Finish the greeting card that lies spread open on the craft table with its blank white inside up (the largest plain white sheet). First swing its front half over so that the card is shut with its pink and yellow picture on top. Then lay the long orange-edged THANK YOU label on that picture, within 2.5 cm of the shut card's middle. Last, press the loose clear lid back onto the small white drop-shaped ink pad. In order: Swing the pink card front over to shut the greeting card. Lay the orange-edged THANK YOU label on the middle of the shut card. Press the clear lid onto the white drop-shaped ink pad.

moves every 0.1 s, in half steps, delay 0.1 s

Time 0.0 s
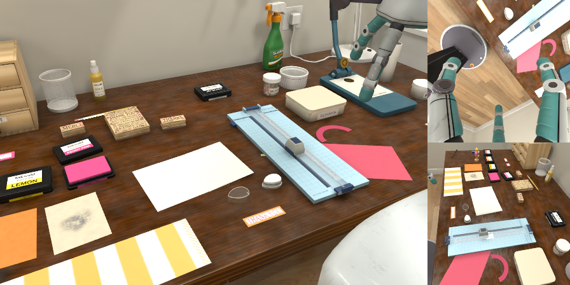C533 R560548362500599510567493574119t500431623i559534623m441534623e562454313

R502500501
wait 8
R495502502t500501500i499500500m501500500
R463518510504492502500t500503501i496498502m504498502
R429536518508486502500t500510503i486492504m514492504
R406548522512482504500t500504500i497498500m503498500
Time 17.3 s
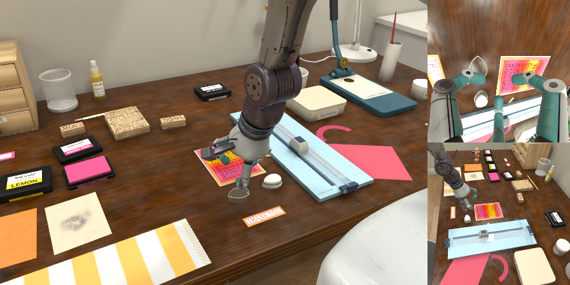C533 R513607383484595528497471596044t500471612i525514611m475514611e530498352

R509496441483470484500t500502500
R509498441485468485500
R509506441485468485500
R511532447486474488500t500503499i496498499m504498499
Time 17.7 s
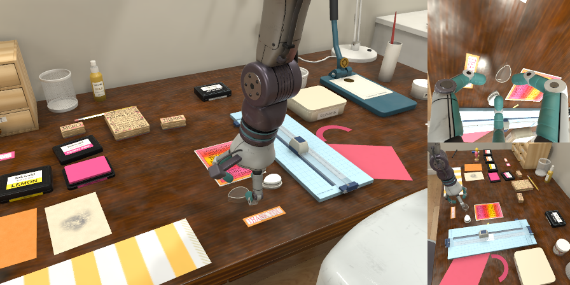C533 R515606371490598516473482595042t500472611i524514611m476514611e528494350

R510554456489480492500t500500499i500500501m501500500
R505544473t500502499i497498499m503498499
R503518490498496499500t500499501i501500501m499500501
hold
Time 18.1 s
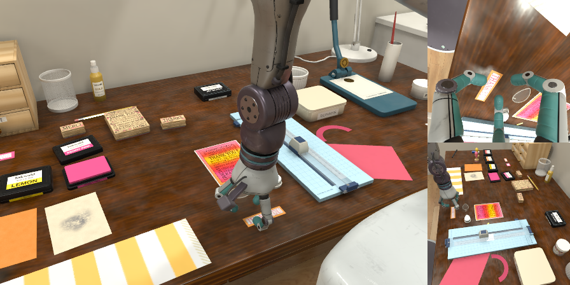C533 R516614362495600507459491591039t500474610i523513611m478513611e524500350

hold
hold
R505508496
R507516492
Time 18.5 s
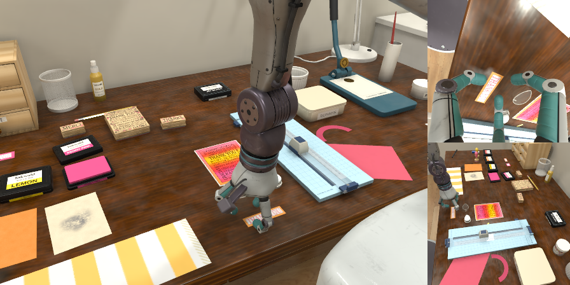C533 R516614362495600507459491591040t500473611i523513612m477513611e524501350

R507518492
R505516496
hold
hold
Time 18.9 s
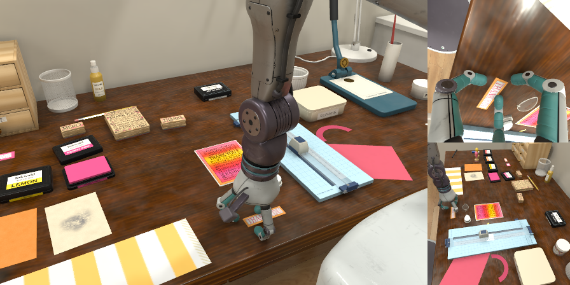C533 R517618361495600507459491591040t500474610i523513612m477513611e523504351

hold
R500502504
R501500507
R498500512
R497500514
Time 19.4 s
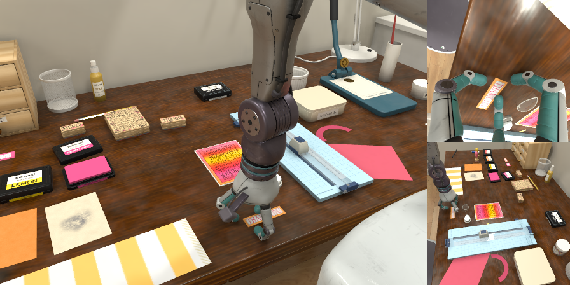C533 R517618361495600507459492591040t500473611i523513612m477513611e523504351

R494500515
R494500515
R496500512
hold
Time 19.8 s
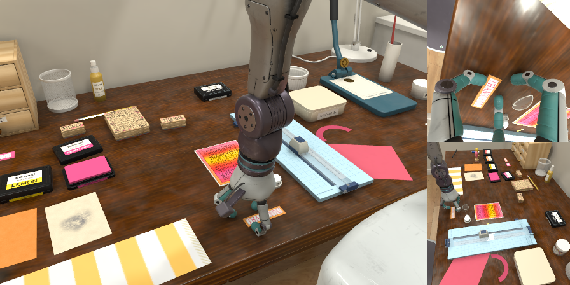C533 R515617364495600507459492591040t500473611i523513612m477513611e524504351

Rt500501501
hold
Rt500502501
R502502505
R501502507
R500502509t500503500
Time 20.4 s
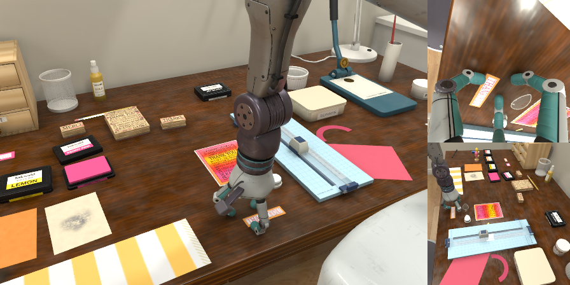C533 R515617364496600507459492591041t500472612i523513612m477513611e524504351

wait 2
Rt500505499
hold
Rt500506499
R499500506
Rt500507498
R499498506
R499496506
R501494507t500508497
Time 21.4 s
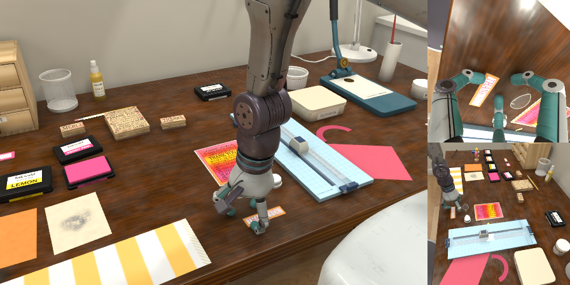C533 R515617364496600507459492591041t500471613i523513612m477513611e524504351

R501492507
R499492506t500509496
R499492506
R500492504t500510495
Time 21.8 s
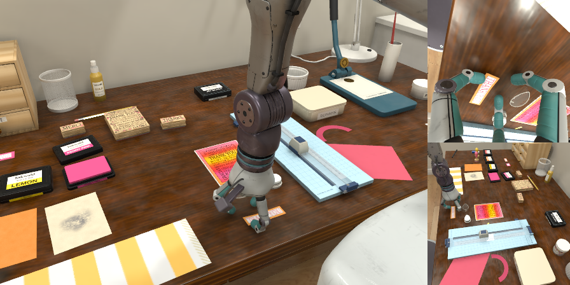C533 R515616364495600507459492591041t500471613i523513612m477513611e524503351

hold
R500496504t500510495
Rt500510495
hold
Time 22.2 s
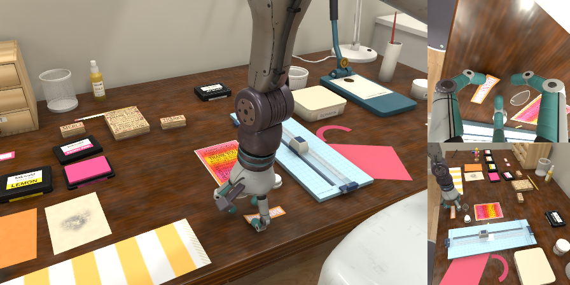C533 R516615364495600507459492591040t500472612i523513612m477513611e524502351

Rt500509495
hold
R498496508t500509494
R498494508
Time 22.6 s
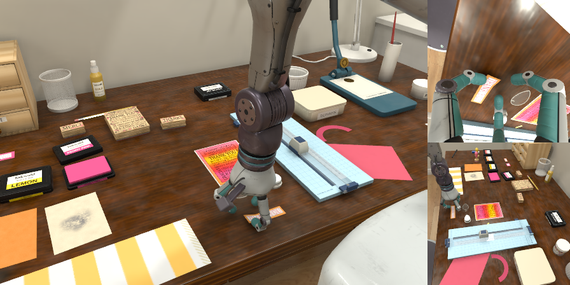C533 R516615364495600507459492591040t500473612i523513612m477513611e524502351

R498492508
R503494504t500501500
Rt500494504
Rt500493504
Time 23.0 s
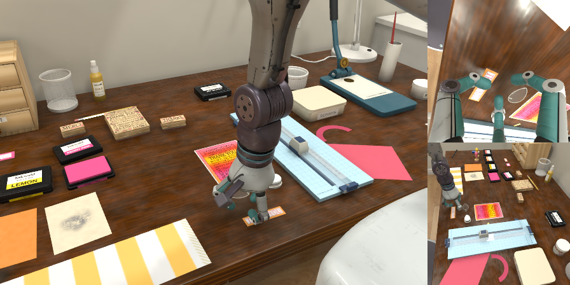C533 R515614365495600507459491591036t500480608i523513612m477513611e525501351

hold
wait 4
R501500498
hold
hold
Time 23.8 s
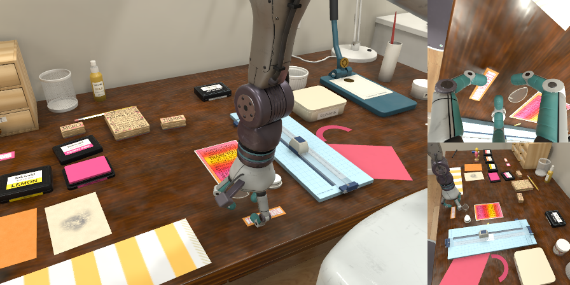C533 R515614365495600507459491591040t500474611i523513612m477513611e525501351

R503498499
hold
R511500501496500498500t500498501i501501500m499501500
R524502502493502496500
R537502504491504495500t500498500m498501499
R541502504489504494500m499501500
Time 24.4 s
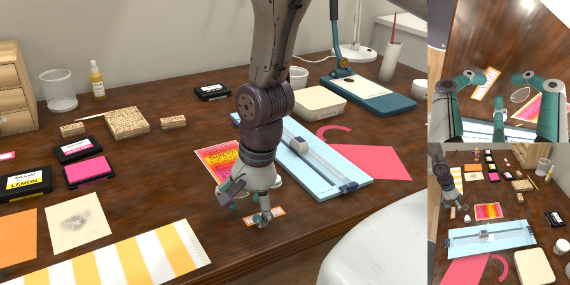C533 R517615365497600505459494591042t500473611i524514612m476514611e526501352

R534506505491504495500
R520512501
R507514499498500499500
R501512498
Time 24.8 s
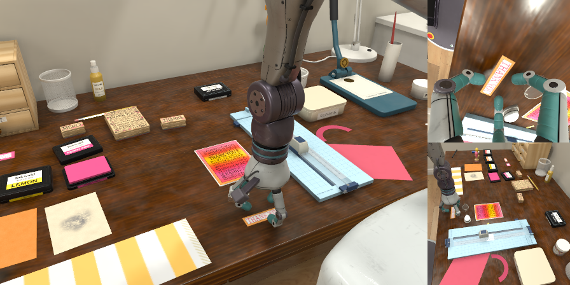C533 R523616366500600500461500592043t500472611i524514612m475514611e529503354

R501508498t500513500i489494499m511494499
R503506499m511494499
R503504499t500503500i497498499m504498499
Rt500500498i498499498m501499498
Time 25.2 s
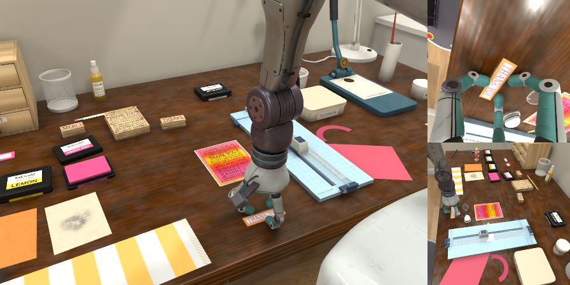C533 R523618366500600500461500592029t500479612i518511611m481511611e529505355

Rt500502497i495497496m504498496
Rt500503498i494496497m505497497
Ri495497498
Rt500506498i494496497m505497498
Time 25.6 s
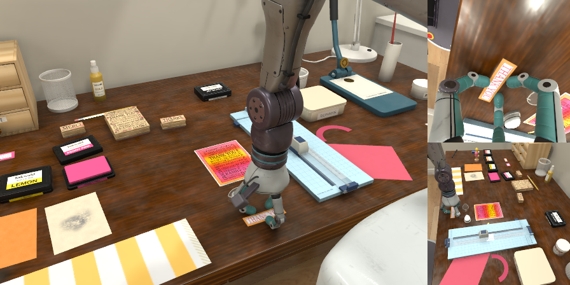C533 R523618366500600500461500592028t500478610i517510610m483510609e529505355

hold
R503498499m505497498
R503496499
R503494499
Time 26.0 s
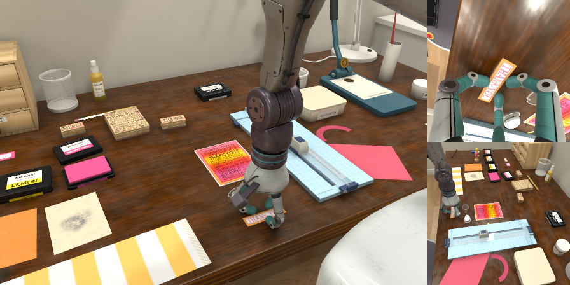C533 R523618366500600500461500592027t500478611i516509610m483510610e529505355

R503492499m506497497
R503488499t500508497i497498500m507496497
R501486498m505497498
R501484498t500504500i497498500m504498499
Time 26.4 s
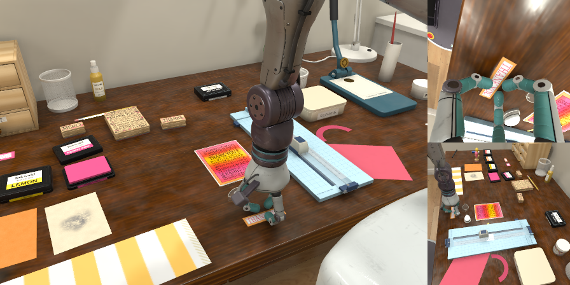C533 R523617366500600500461500592015t500484609i511506607m488507608e529504354

R501480498t500498502i503502503m498501503
R503486499t500498503i505503504m496502504
hold
hold
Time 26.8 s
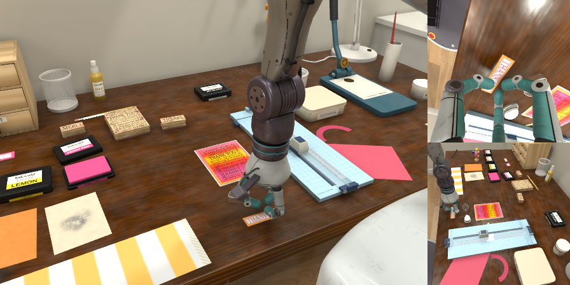C533 R523614366500600500461500592014t500485610i511506610m489507610e530501354

R494500494500486500500t500497500i503502500m497502500
R485502490500472500500t500495500i505503500m495503500
R480502487500464500500
R481502490500462500500t500495500i504503500m495503500
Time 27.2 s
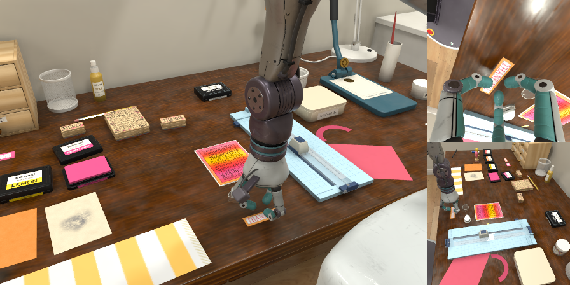C533 R522614365500600500453500588022t500482611i515509611m485509611e528501353

R481502490500462500500i503502500
R482502488500464500500t500495500i504502500m496502500
R482502488500464500500
R483502489500466500500
